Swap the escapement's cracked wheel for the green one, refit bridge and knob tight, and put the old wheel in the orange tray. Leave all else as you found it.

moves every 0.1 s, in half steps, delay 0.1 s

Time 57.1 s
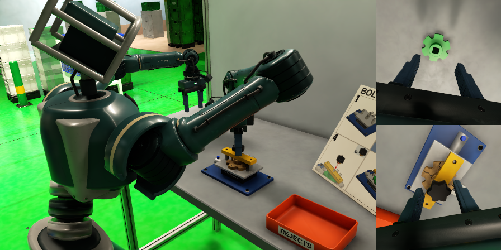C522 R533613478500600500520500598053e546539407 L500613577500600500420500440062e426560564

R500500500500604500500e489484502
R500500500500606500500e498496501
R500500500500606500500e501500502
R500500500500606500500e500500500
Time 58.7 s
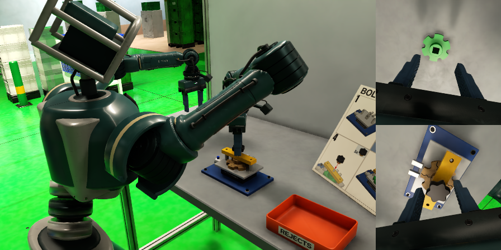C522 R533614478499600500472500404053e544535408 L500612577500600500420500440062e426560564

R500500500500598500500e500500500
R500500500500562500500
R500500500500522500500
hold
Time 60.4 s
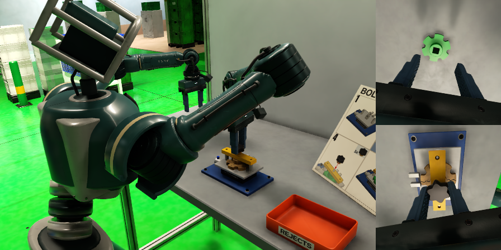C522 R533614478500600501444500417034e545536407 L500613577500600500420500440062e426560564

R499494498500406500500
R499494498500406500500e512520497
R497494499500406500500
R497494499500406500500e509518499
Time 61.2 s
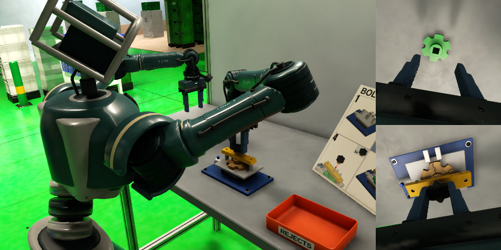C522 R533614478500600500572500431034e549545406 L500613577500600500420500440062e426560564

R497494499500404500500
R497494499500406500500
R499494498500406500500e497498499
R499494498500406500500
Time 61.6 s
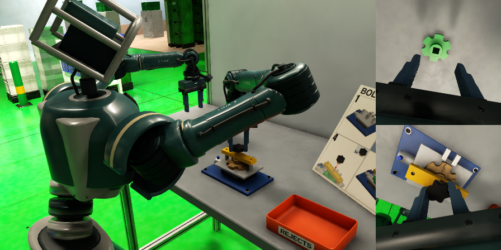C522 R533613478500600500599500486034e550545406 L500613577500600500420500440062e426560564

R499496498500406500500
R499496498500406500500e497494499
R499496498500406500500
R499496498500406500500
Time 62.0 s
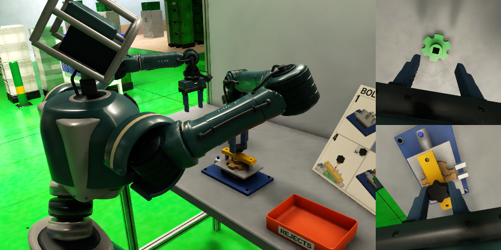C522 R533613478500600500579500561034e549545406 L500613577500600500420500440062e426560564

R499496498500406500500e501500497
R499496498500406500500
R499496498500406500500
R499496498500406500500e499494498
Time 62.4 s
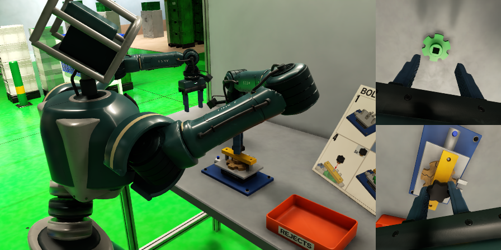C522 R533613478500600500529500596034e550546406 L500613577500600500420500440062e426560564

R499496498500406500500
R499496498500406500500
R499496498500408500500
R499496498500408500500e494490499
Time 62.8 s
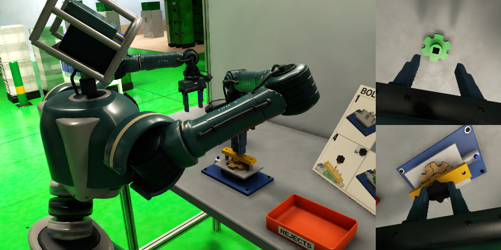C522 R533613478501600500451500587034e550546406 L500613577500600500420500440062e426560564

R499496498500412500500
R499494498500430500500
R499492498500454500500
R499492498500476500500
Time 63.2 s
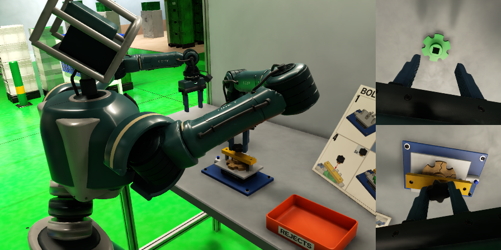C522 R533613478500600500409500542034e550545406 L500613577500600500420500439062e426560564

hold
hold
R499496498
R499498498500502500519
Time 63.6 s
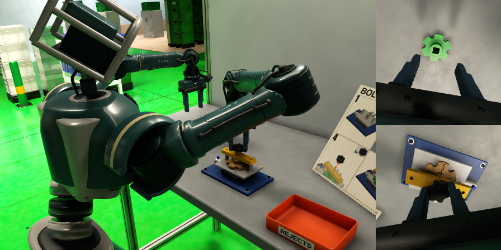C522 R533613478500600501405500532034e550546406 L500613577500600500420500440062e426560564

R499500498
hold
hold
R500500500500508500500
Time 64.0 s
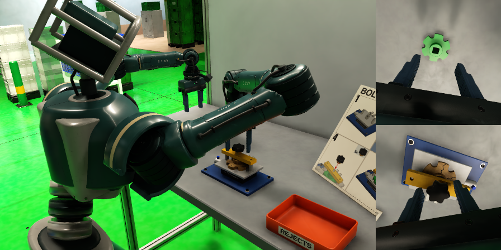C522 R533613478500600501405500533053e550546406 L500613577500600500420500440062e426560564

R500500500500544500500
R501500502500584500500e494488502
R501498502500602500500
R500500500500606500500
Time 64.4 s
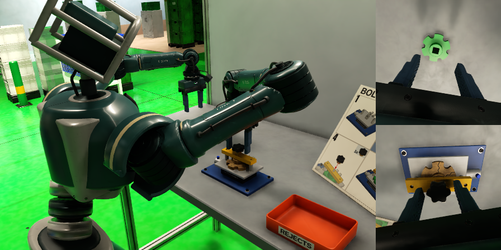C522 R533613478501600500428500569053e549544406 L500613577500600500420500440062e426560564

R500500500500604500500e491482501
R500500500500606500500
R500500500500606500500
R498498501502604499500e487478502
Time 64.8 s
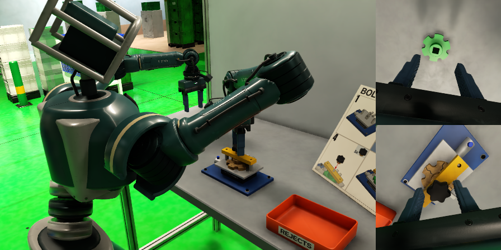C522 R533613478501600500500500600053e547540407 L500613577500600500420500440062e426560564

R498498501502606499500e491486501
R500500500500606500500e500498500
R500500500501606502500
R500500500500606500500e492488503
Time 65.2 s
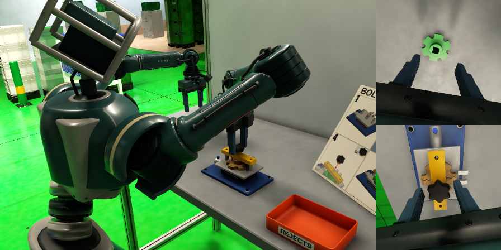C522 R533613478501600500565500576053e545537407 L500612577500600500420500440062e426560564

R500498500500604500500e495494503
R500500500500604500500e500498500
R500500500500606500500e500500500
R500502500500606500500e500500500
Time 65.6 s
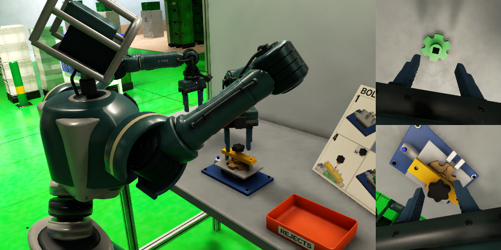C522 R533613478500600499600500496053e544535408 L500612577500600500420500440062e426560564

R500500500500606500500e500500500
R500500500500606500500e500500500
R500500500500604500500e500500500
R500500500500606500500e500500500
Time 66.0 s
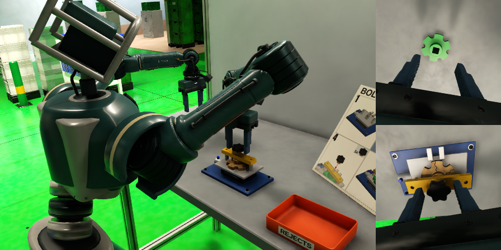C522 R533613478499600500567500425053e544535408 L500613577500600500420500440062e426560564

R500500500500606500500e500500500
R500500500500606500500e500500500
R500500500500606500500e500500500
R500500500500604500500e500500500
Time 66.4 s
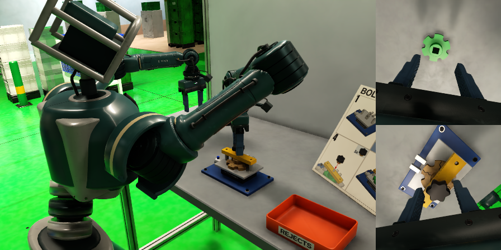C522 R533613478499600500492500400053e544535408 L500613577500600500420500440062e426560564

R500500500500606500500e501500502
R500500500500600500500e501500502
R500500500498560501500
R500500500498520501500
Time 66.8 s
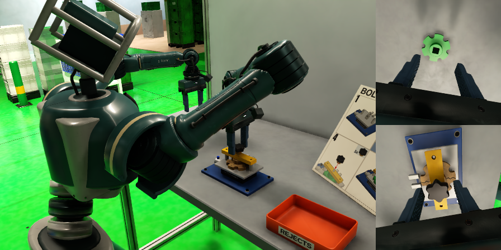C522 R533613478500600501427500432053e544535408 L500612577500600500420500440062e426560564

hold
hold
R500500500500500500460
R500500500500500500460
R500500500500500500460
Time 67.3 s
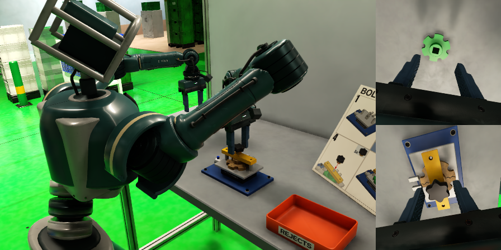C522 R533613478499600500424500435047e544534408 L500613577500600500420500440062e426560564

R500500500500500500460
R499500498500500500466
hold
R499500498500496500500
R499498498500484500500
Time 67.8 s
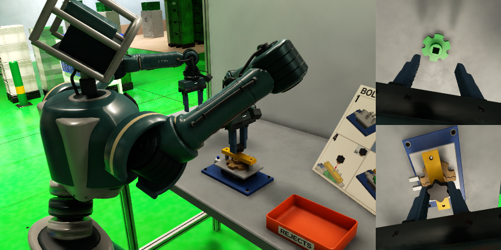C522 R533613478500600500424500435034e544534408 L500613577500600500420500440062e426560564

R499496498500466500500 L500500500
R499496498500440500500e510518493
R499496498500418500500
R499496498500408500500
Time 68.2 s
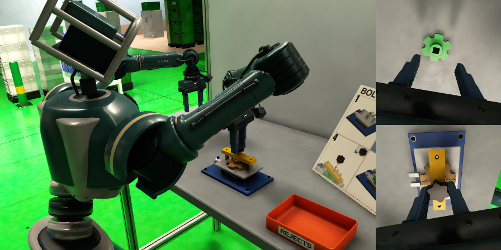C522 R533613478500600500444500417034e545536407 L500613577500600500420500439062e426560564

R499496498500406500500e514522496
R499496498500406500500
R497496499500406500500
R497496499500406500500e509522496
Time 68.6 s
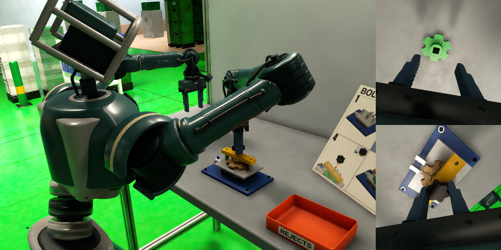C522 R533613478500600500501500400034e547541407 L500613577500600500420500440062e426560564

R500496500501406502500
R498496501500406500500
R498496501500406500500
R498496501500406500500
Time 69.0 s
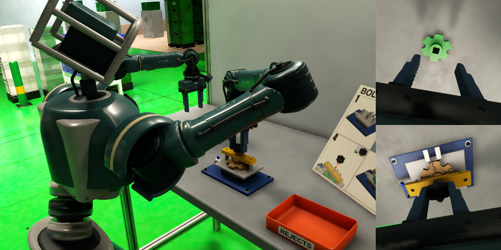C522 R533613478500600499573499431034e549544406 L500613577500600500420500440062e426560564

R498496501500406500500
R498496501500408500500
R498496501500408500500e498492501
R498496501500406500500
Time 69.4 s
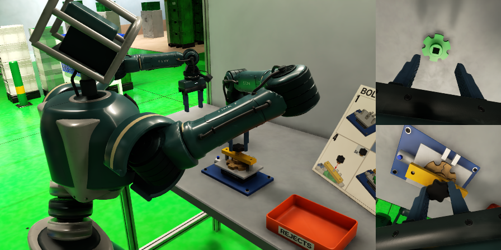C522 R533613478500600500600500495034e550546406 L500613577500600500420500440062e426560564

R498496501500406500500
R498496501500408500500e496494501
R498496501500408500500
R498498501500406500500
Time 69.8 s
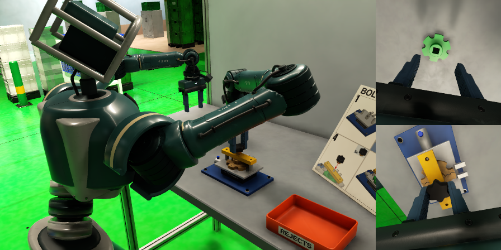C522 R533613478501600500579500561034e549545406 L500613577500600500420500440062e426560564

R498498501500406500500e501500502
R498498501500408500500
R498496501500408500500
R498496501500408500500e497496502
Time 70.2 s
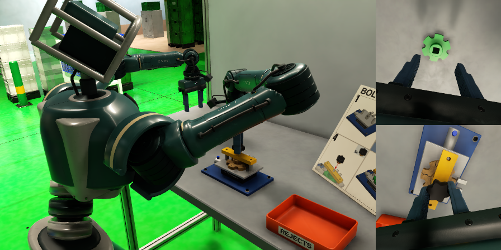C522 R533613478501600500520500598034e550545406 L500612577500600500420500440062e426560564

R497498499500406500500
R497498499500406500500
R497498499500406500500
R497500499500408500500e497492502
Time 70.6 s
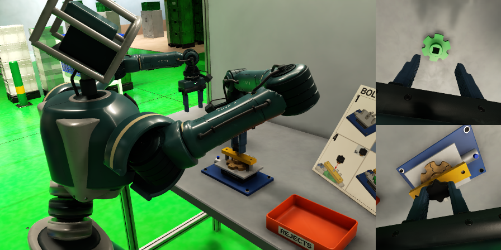C522 R533613478501600501452500588034e550546406 L500613577500600500420500440062e426560564

R497500499498412501500
R497496499498430501500
R497496499500454500500
R499496498500478500500
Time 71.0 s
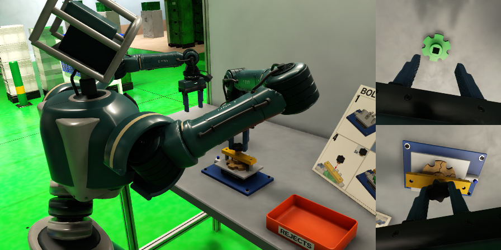C522 R533612479500600500409500542034e550545406 L500613577500600500420500440062e426560564

hold
hold
R500500500500500500500
hold
R500494500
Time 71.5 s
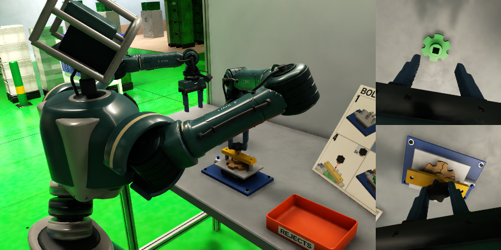C522 R533612478500600500405500533034e550545406 L500613577500600500420500440062e426560564

R500488500
R498484501
R500484500
R510486493500506500500
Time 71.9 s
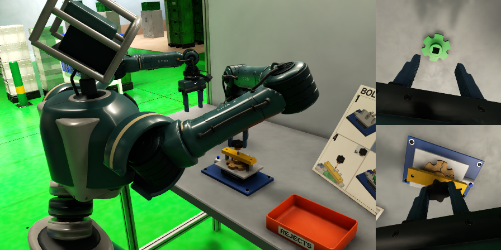C522 R532609478500600501405500533034e549545406 L500613577500600500420500440062e426560564

R524490486500512500500
R539492476500520500500
R551490469500526500500
R555492464500528500500e503514457
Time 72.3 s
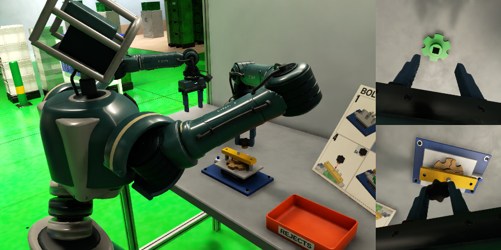C522 R539607475500600501410500543034e549544401 L500613577500600500420500440062e426560564

R552496463500526500500e498506461
R550502467499524498500
R551506471499522498500e495498474
R553516472500522500500
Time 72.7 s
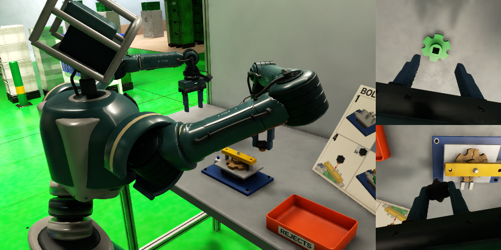C522 R549606468500600501419500558034e549546393 L500613577500600500420500440062e426560564

R551522471500522500500
R548528471500522500500e498506482
R542532472500518500500
R533532478499514498500
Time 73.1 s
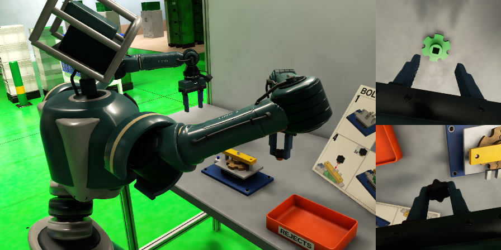C522 R562612461500600501431500572034e549547388 L500613577500600500420500440062e426560564

R523534485499508498500
R513538491500504500500
R507544496e502502506
R504546499e501494512
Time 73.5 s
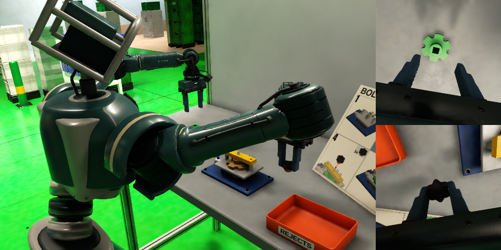C522 R566620458500600500435500576034e549550386 L500613577500600500420500440062e426560564

R503546501
R500542500
R497534499
R500524500
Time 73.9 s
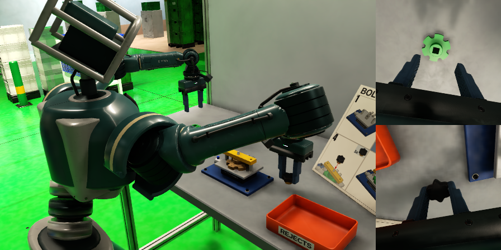C522 R567630458500600500435500576034e550550388 L500613577500600500420500440062e426560564

R502518499e500496507
R502514499
R500510500e497490507
R500508500
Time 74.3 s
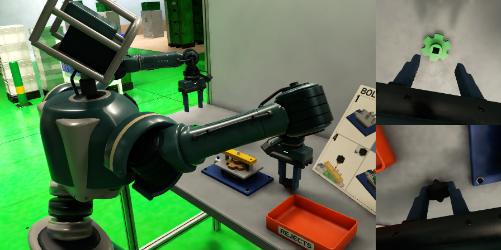C522 R567634458500600500435500576034e550551390 L500613577500600500420500440062e426560564

R500504500
hold
R500502500
hold
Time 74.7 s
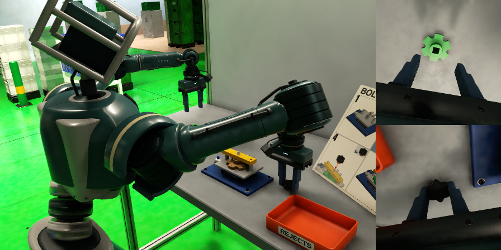C522 R567635458500600500435500576034e550550391 L500613577500600500420500440062e426560564

hold
R502500499
R502500499500500500517
hold
hold
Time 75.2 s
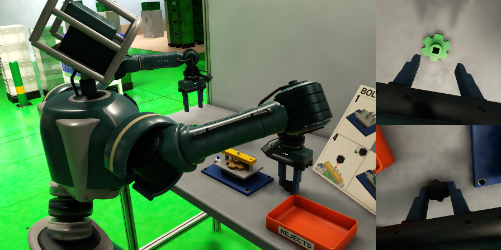C522 R567635457500600500435500576040e550550391 L500613577500600500420500440062e426560564

hold
R500498500
R498488501
R498478501
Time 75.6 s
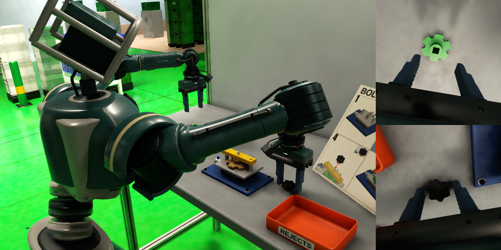C522 R567635457500600500435500576051e550550391 L500613577500600500420500440062e426560564

R498470501
R500466500
R502466499
R502472499
